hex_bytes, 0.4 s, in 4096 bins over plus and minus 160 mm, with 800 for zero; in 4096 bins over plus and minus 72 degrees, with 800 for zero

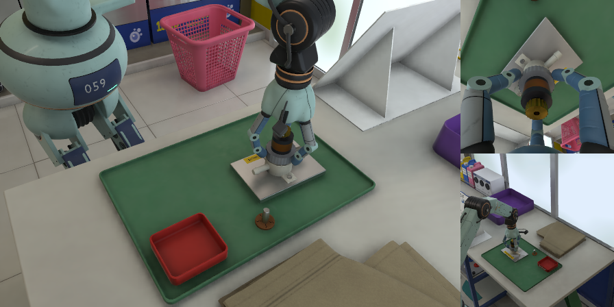R 110 466 523, -1 100 0, -69 -1 72, 55, tips 0 -37 146, 30 17 147, -31 18 147. Camera 531, 2 68 73, 100 -3 0

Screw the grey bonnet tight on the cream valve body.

7FB8028027FF7FE8D9BFC8009107986C074975394B749752
